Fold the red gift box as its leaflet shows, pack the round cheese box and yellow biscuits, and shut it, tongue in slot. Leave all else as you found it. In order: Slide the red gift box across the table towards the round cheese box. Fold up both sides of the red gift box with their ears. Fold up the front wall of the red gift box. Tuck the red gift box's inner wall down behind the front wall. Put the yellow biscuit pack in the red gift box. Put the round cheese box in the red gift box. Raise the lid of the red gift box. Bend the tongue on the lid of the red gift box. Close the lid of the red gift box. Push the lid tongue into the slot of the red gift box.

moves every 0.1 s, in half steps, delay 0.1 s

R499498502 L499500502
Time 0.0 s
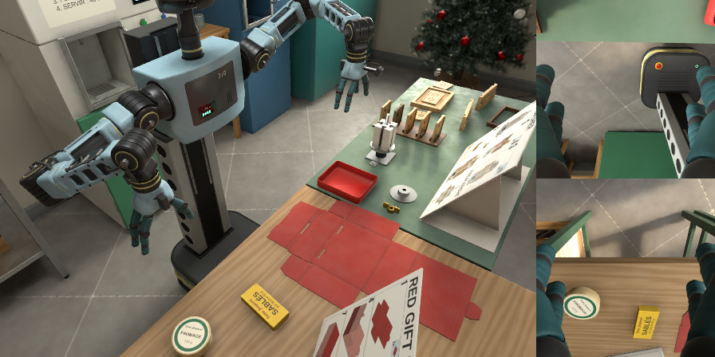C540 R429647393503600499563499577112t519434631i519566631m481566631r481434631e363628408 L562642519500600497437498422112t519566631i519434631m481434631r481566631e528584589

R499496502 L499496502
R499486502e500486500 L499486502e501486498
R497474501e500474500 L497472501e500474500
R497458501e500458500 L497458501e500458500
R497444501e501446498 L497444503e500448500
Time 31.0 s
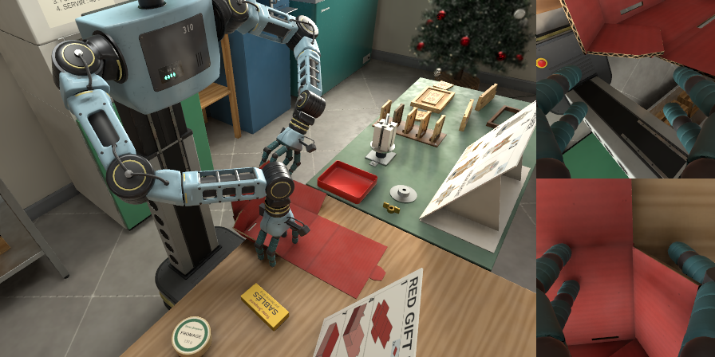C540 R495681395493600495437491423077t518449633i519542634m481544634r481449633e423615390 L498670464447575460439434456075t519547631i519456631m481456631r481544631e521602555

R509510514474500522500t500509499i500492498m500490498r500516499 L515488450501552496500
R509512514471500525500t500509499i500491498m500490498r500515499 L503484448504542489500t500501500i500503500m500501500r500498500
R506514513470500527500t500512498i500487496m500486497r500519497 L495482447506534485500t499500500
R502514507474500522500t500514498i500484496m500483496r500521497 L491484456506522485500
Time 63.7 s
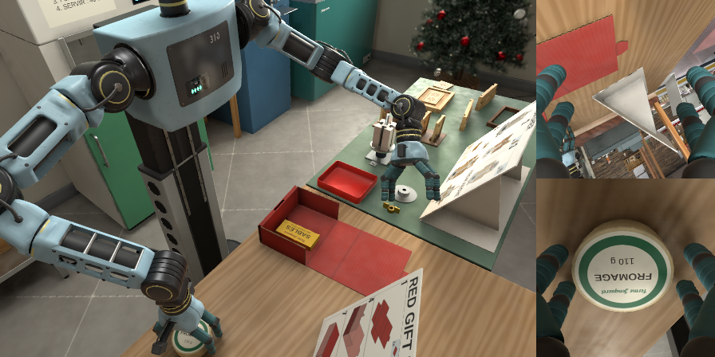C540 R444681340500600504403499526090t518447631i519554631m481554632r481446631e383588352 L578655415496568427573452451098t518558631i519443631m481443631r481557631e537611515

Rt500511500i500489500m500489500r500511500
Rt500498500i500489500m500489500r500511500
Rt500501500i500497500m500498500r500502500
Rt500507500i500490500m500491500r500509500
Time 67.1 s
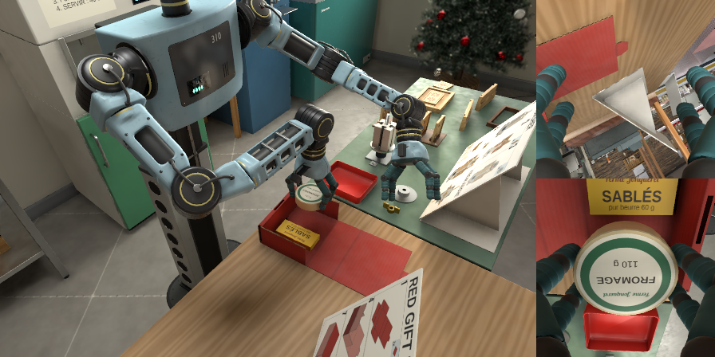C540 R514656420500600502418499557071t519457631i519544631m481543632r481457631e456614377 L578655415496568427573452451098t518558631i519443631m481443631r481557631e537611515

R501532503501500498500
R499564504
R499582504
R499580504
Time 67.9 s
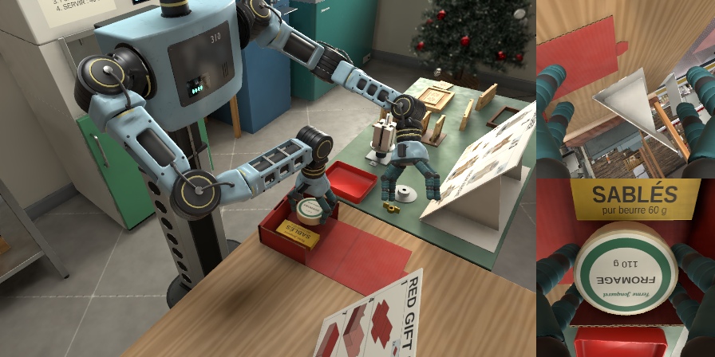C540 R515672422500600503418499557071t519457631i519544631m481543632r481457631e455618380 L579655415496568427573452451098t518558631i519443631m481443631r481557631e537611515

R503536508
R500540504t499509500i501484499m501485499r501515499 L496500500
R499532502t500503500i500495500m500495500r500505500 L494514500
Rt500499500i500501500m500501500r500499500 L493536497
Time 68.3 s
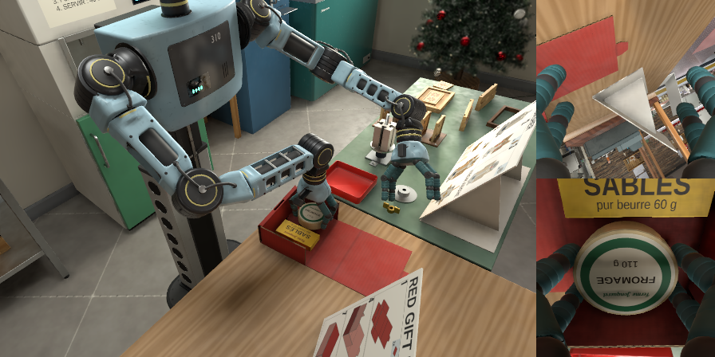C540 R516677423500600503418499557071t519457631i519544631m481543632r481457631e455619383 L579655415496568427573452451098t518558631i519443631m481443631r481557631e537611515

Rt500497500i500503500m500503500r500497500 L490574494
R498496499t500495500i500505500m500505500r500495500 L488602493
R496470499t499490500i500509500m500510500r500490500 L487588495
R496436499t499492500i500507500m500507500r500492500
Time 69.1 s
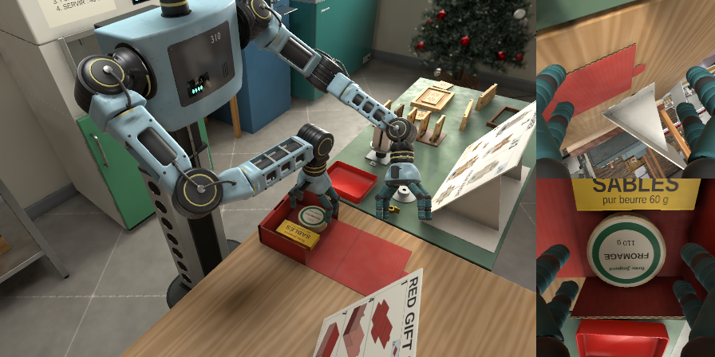C540 R516670423501600503418500557091t518446631i519553631m481553632r481447631e456616380 L577671414496568427572452451098t518558631i519443631m481443631r481557631e534616510

R475442497503470503500
R463462503506446502500t500496500i500504500m500504500r500496500
R443474508510410502500e479492466
R428482513514384503500t500496500i500504500m500504500r500496500
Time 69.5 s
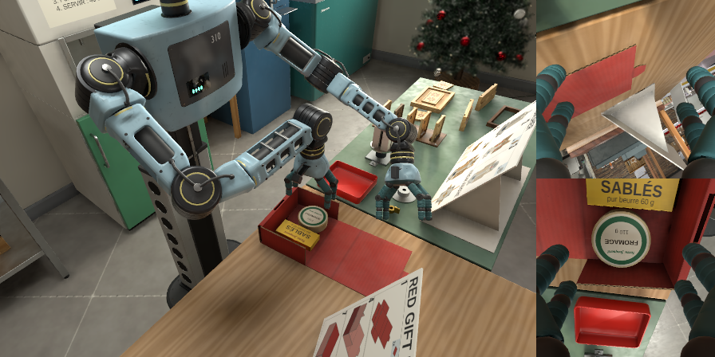C540 R514656422500600504411498546094t518445631i519555631m481555632r481445632e456613376 L577672414496568427573452451098t518558631i519443631m481443631r481557631e534616510

R426488514516376504500
R430492514515382506500t500497500i500503500m500504500r500497500
R437494514513390505500
R438496515513394505500t500496500i500504500m500504500r500496500
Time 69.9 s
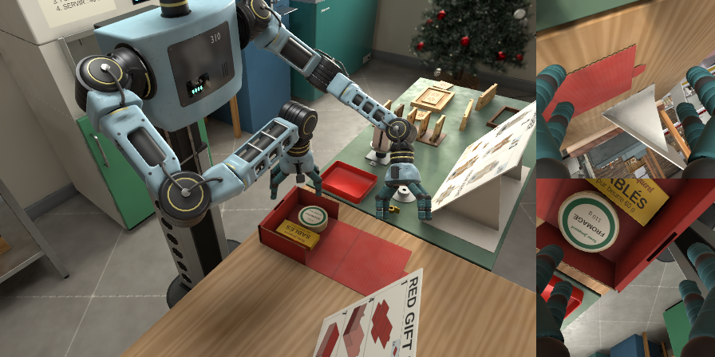C540 R504654422494599510401496485102t518441631i519559631m481559632r481441631e452611370 L577672414496568427573452451098t518558631i519443631m481443631r481557631e534616510

R436496516514390503500
R434498515514390503500
R448498512512416502500
R467498507507450503500
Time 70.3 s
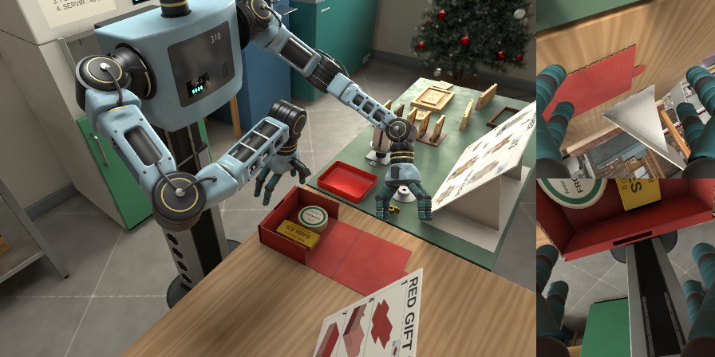C540 R497653424486598511427497432110t518437631i519563631m481563631r481437631e451609366 L577672414496568427573452451098t518558631i519443631m481443631r481557631e534616510

hold
hold
hold
hold
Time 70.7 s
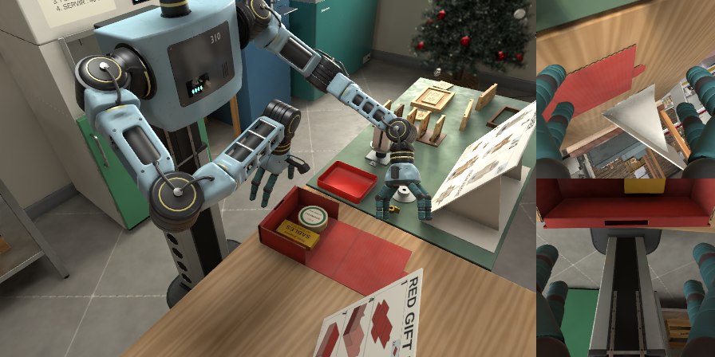C540 R493653425483598511443499418110t518437631i519563631m481563631r481437631e450608366 L577672414496568427573452451098t518558631i519443631m481443631r481557631e534616510

hold
hold
L496496499
R496500499
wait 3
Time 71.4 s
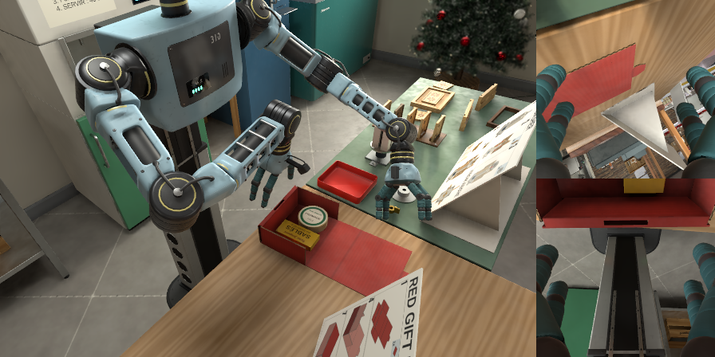C540 R493653424483598511443499418110t518437631i519563631m481563631r481437631e450608365 L577671414496568427573452451098t518558631i519443631m481443631r481557631e534616510

hold
R498518499
R501538498 L498500499
R501552498 L498502499
R499554497 L498502499
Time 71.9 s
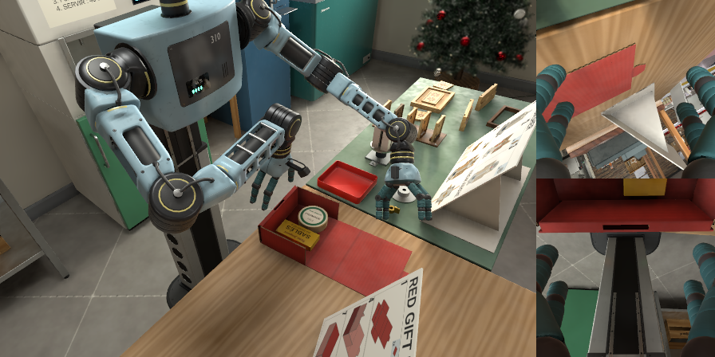C540 R494657424482598511443499418110t518437631i519563631m481563631r481437631e450609366 L577671414496568427573452451098t518558631i519443631m481443631r481557631e534616510

R499552497 L500502500500498500500
R496546499499498497500 L500502500
R492534503495498492500e489516506
R488520508491500486500
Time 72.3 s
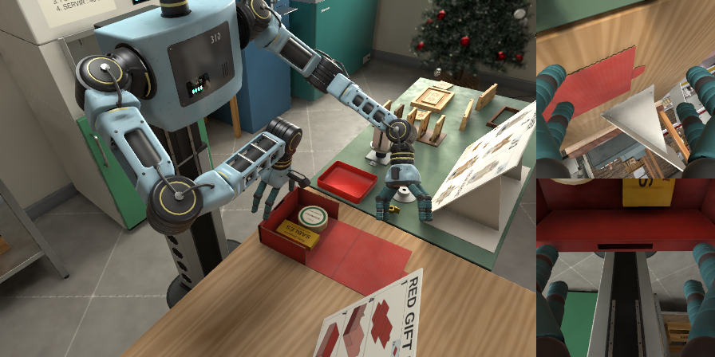C540 R494664424482598511443499418110t518437631i519563631m481563631r481437631e449611367 L577672413496568427573452451098t518558631i519443631m481443631r481557631e534617510

R480514512486500480500
R477514515483500476500
R473516515482500476500
R473516515482500476500i500498501
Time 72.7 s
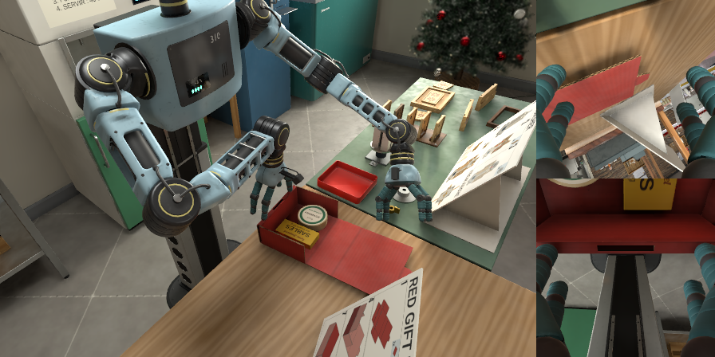C540 R492666425493600504443499418112t519436631i519565631m481563631r481437631e447613367 L577672413496568427573452452098t518558631i519443631m481443631r481557631e534617509

R475516516483500476500
R478516513485500479500i500497501
R484514509491500486500
Rt499501501
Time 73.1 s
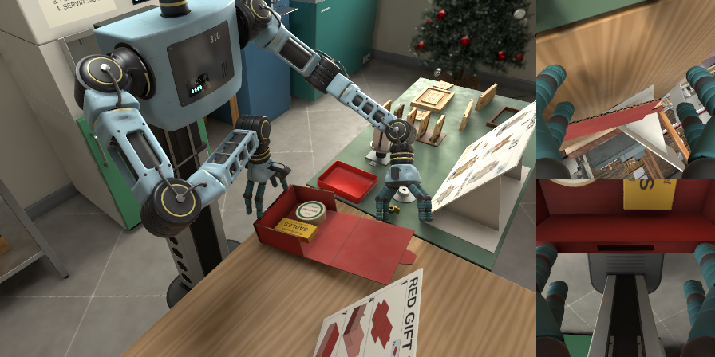C540 R488666428509599493443499418112t519436631i519564631m481563631r481437631e447614368 L577672413496568427573452452098t518558631i519443631m481443631r481557631e534617509

hold
Rt499502501
Ri500496502
hold
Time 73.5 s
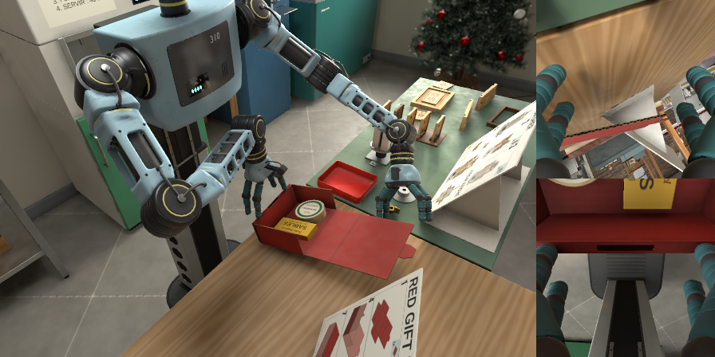C540 R488667428511599492443499418112t519436631i519564631m481563631r481437631e446614368 L577672413496568427573452452098t518558631i519443631m481443631r481557631e534617509

L498500499
Ri500495502 L497510492
L494518483
L487518473
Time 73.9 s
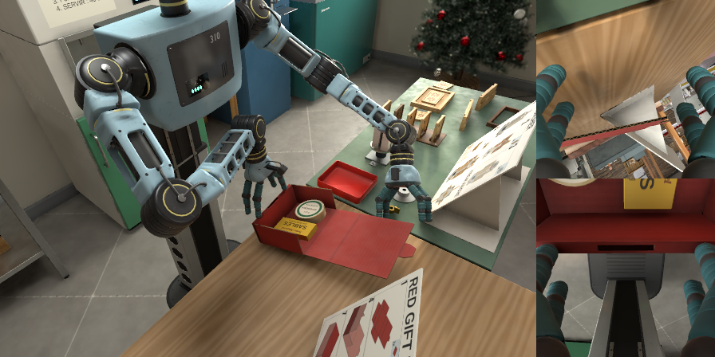C540 R488667428511599492443499418112t519437631i519565631m481563631r481437631e446614368 L577673413496568427573452452098t518558631i519443631m481443631r481557631e533617509

Ri500494502 L479510466
L476504467
L479498472
Rt500502500i500493502 L486490482
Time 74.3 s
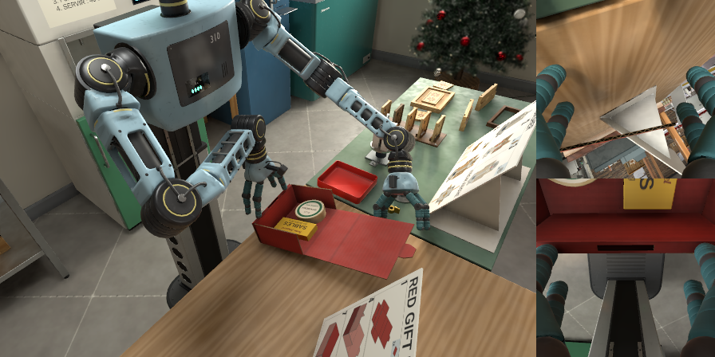C540 R488667428511599491443499418112t519436631i519564631m481563631r481437631e447614368 L574675408496568427573452451098t518558631i519443631m481443631r481557631e533617505

L491482490
L494478498
R499506497502500505500t500503501 L495480502501500503500
R504504495509500510500 L495490502503500508500
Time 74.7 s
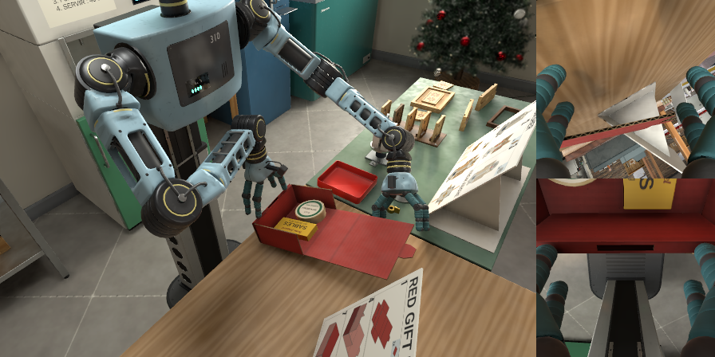C540 R488667428511599491443499418112t519436630i519564631m481563631r481437631e447614368 L573673406496568427573452452098t518558631i519443631m481443631r481557631e533617505

R510502491512500518500t499503501i500493502 L495502502508500514500
R517500485518500526500i500492502 L492512503512500518500
R522498481522500532500 L489514506515500521500m500499500
R528498479528500539500 L480510512518500524500
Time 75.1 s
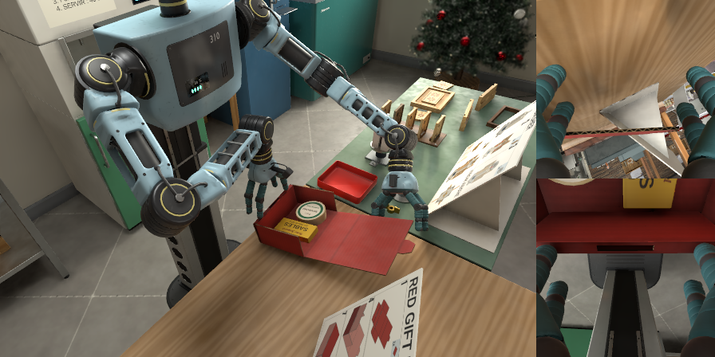C540 R489666427502600497443499418112t518436630i519564631m481563631r481437631e447614367 L572673407492571430576459450098t518558631i519443631m481443631r481557631e534616503

R530500477530500539500t500504502 L470498516520500527500
R524502483523500530500 L460478521520500527500
R513504490514500518500t501505502 L451462526518500526500m500497499
R503506497i500492503 L442450529517500524500
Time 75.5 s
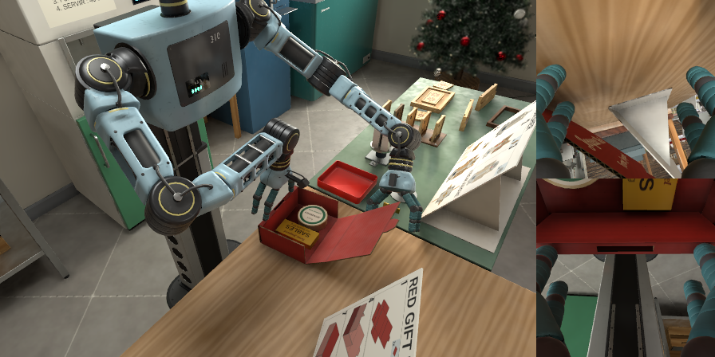C540 R494665424485598509443499418111t518436631i519564630m481563631r481437631e448612367 L569673409483575436580473447098t518558631i519443631m481444632r481557631e535615502

L435444535515500521500m500498499
L425442539512502518500
Ri500491503 L419442542511502517500
L433454534
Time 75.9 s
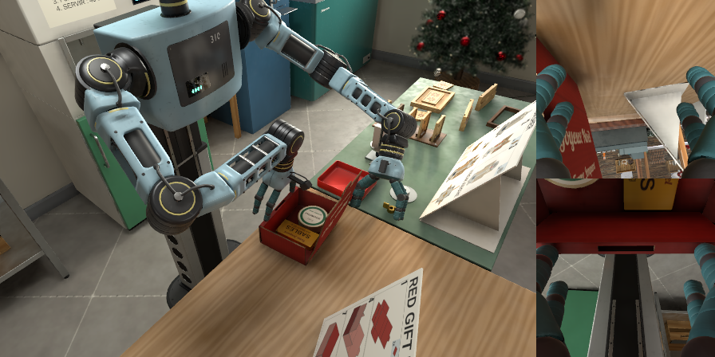C540 R494665424482598512443499418111t518437631i519564631m481563631r481437631e448612367 L559665414474577442583487446098t518558631i519443631m481443631r481557631e537613510

L455470523
L486484509
Rt501504502i500490503 L514494492500500500500
R498504499 L557506469496500494500m500498500
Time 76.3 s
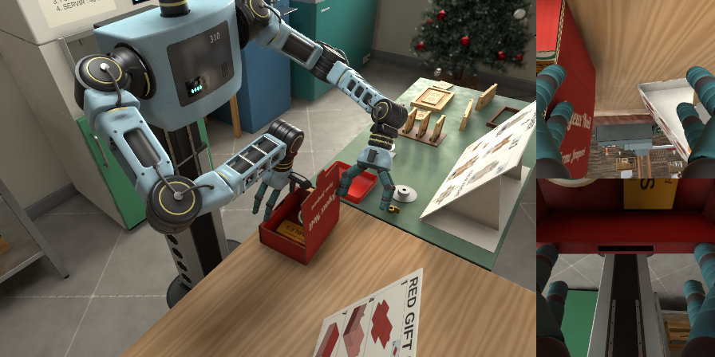C540 R494665424482598512443499418111t518437631i519564631m481563631r481437631e448612367 L551659419470578444583492445098t518558631i519443631m481443631r481557631e537612516

R498492499t501503501i500493502 L588516451493500491500
R501452496499502502500t501502500i500495501m500499500r500501500 L589522449492500488500
R510406491497510497500t500504501i500492502m500493502r500507502 L567522460
R529370470489542485500t500507501i500489502m500487503r500513503 L537514476497500492500
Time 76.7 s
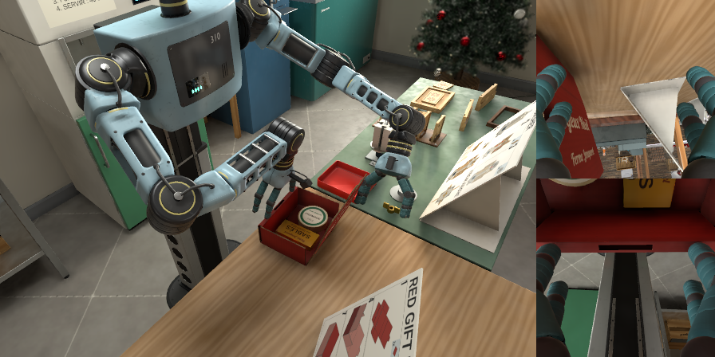C540 R495662423481598512443499418104t519439632i519559632m481563632r481437631e449611367 L564662412473577442582488445098t518558631i519443631m481441631r481557631e538611507

R547360450479576472500t500505501i500492501m500490502r500510502e516434465
R561380438475594471500t500507499i500495498m500495498r500505498e515434467 Lm500501500
R564408435479594472500t500507498i500495497m500496497r500504497e518440477
R568428436482588476500t500507499i500494498m500495498r500505498e520440482 L500500500
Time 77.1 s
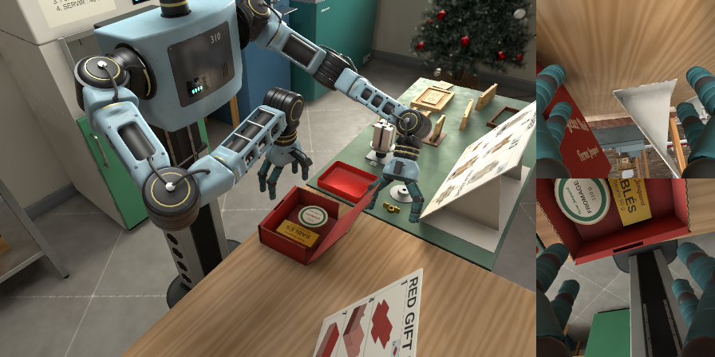C540 R501642416497600506417501444088t519446632i519550632m481552633r481448633e451603362 L567663410474577441582485445098t518558631i519443631m481442631r481557631e538610502

R570440435485586479500t500510499i500490499m500491499r500509499e521446489
R587450425489590483500t500511500i500488500m500489500r500511500
R607458413498594489500t500511500i500488500m500489500r500511500
R627466399505598493500t500512500i500489500m500489500r500512500
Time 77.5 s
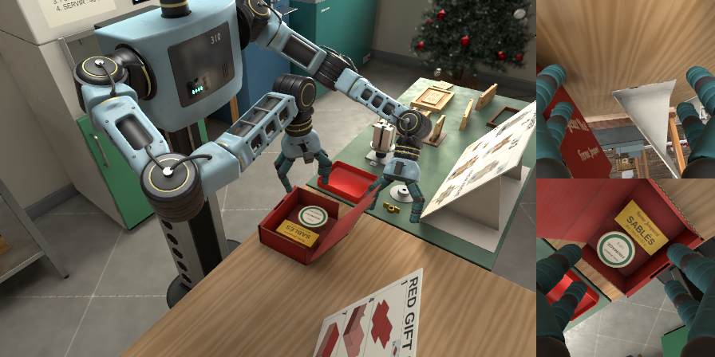C540 R512633406509600496401508489065t519458631i519540631m481543631r481457631e454594360 L567663410475577441582485445098t518558631i519443631m481442631r481557631e538611502

R639472391508596497500t500512500i500495500m500489500r500512500
R641480392511590500500t500505500i500495500m500490500r500510500
R631486401513580501500t500504500i500495500m500495500r500505500
R592492431508556501500i500498500
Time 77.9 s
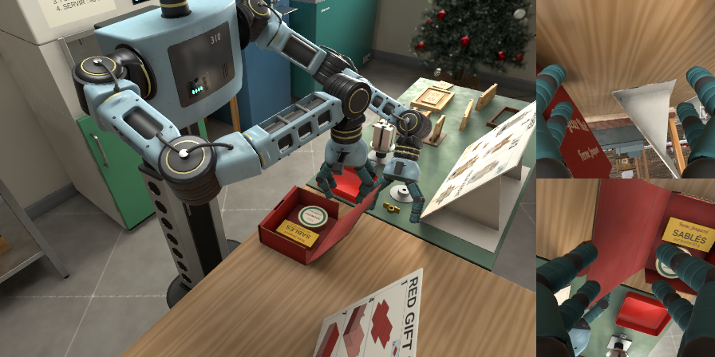C540 R533628391507600497409507540046t519469631i519532631m481531631r481469631e462589365 L567663410475577441582485445098t518558631i519443631m481443631r481557631e538611502

R549496461t500506499i500493499m500494499r500506499
Rt500501500i500499500m500499500r500501500
Ri500499500m500499500r500501500
hold
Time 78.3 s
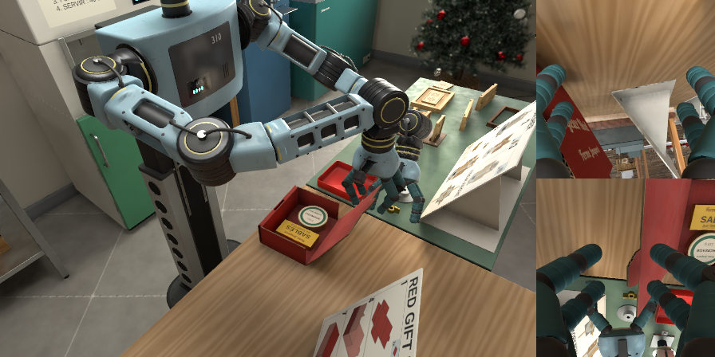C540 R542628385505600499418505557038t519473631i519528631m481528631r481472631e469585372 L568663410475577441582485445098t518558631i519443631m481443631r481557631e538611502

hold
R490508505502500501500t500501500i500499500m500499500r500501500
R484518507t500505499i500493499m500493499r500507499
R484528509t500503500i500497500m500497500r500503500
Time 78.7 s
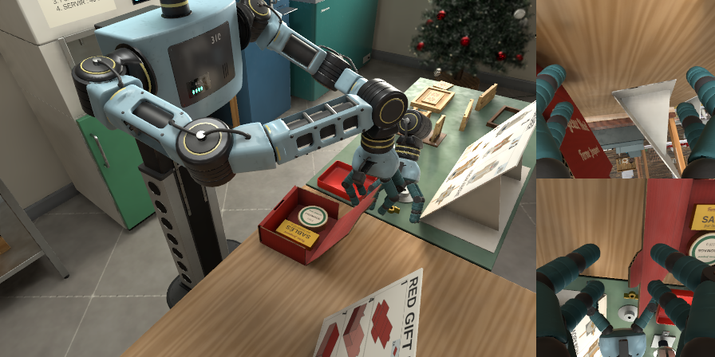C540 R542628385506600499418505557040t519472631i519528631m481528631r481472631e468586372 L567663410475577441582485445098t518558631i519443631m481443631r481557631e538611502

R487534506502500501500t500505499i500492499m500492498r500508498
R492536503t500501500i500499500m500499500r500501500
R495532502t500505500i500496500m500495500r500505500
R495520502497500497500t500502500i500499500m500499500r500501500
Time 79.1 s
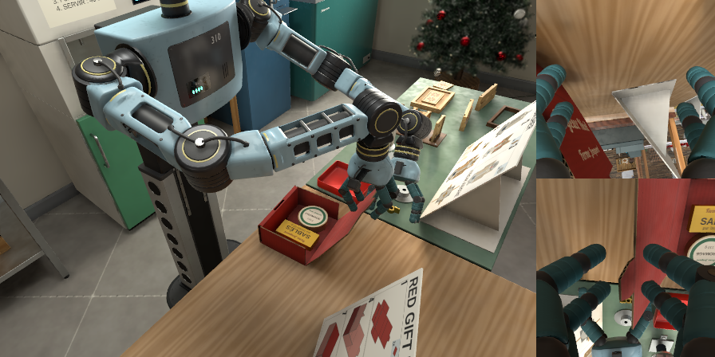C540 R541633386505600500418504557029t519476631i519522630m481522630r481478630e467588371 L567663410475577441582485445098t518558631i519443631m481443631r481557631e538611502

R494510504495500492500t500505499i500492498m500492498r500508498
R492500503492500488500t500504500i500496500m500496500r500504500
R490498505489502483500i500497501m500497501r500503501
R486496508483500476500t500503501i500498501m500498501r500502501
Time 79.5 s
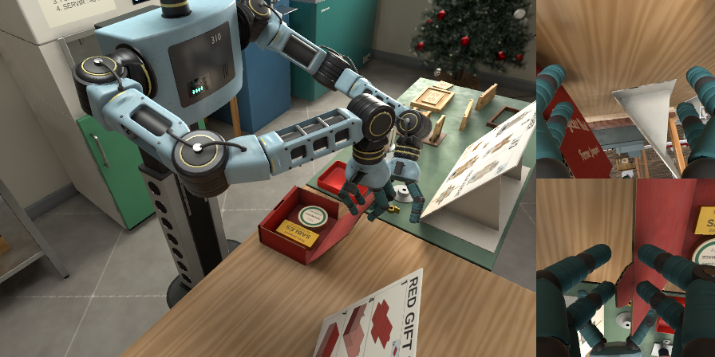C540 R540636387509600497418509557019t519482630i519517630m481517630r481483630e466590370 L567663410475577441582485445098t518558631i519443631m481443631r481557631e538611502

R484500507477500470500t500504501i500497501m500497501r500503501 L498498499
R489506506468500455500t500504500i500496500m500496500r500504500 L503504497499500497500
R492514503460500444500t500505500i500496500m500496500r500505500 L509510493497500497500
R498520499453500432500t500506500i500495500m500495500r500505500 L518520486496500494500
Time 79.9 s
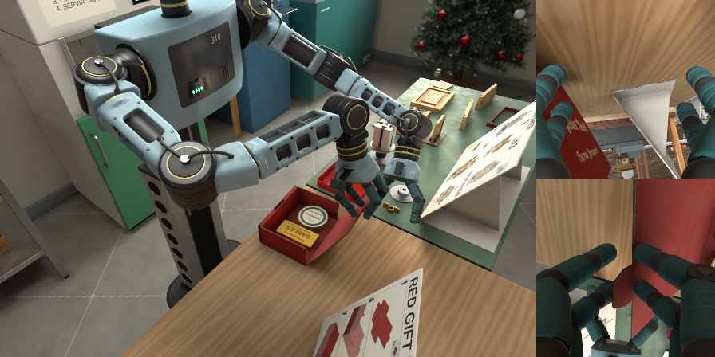C540 R539637387527595483422532554012t519486631i519514631m481514631r481485631e461592365 L568663409475577441582484445098t518558631i519443631m481443631r481557631e538611502

R500524500452498430500i500496500m500495500r500499500 L527526480495500492500
R502526501455498433500t500505500i500496500m500501500r500500499e469522486 L525528480495500492500
R503526508459498439500t500505500i500495500r500500499e509462493 L521522485497500492500
R503526508465498446500t500491500i500508500m500508500r500498499e553392508 L515516489
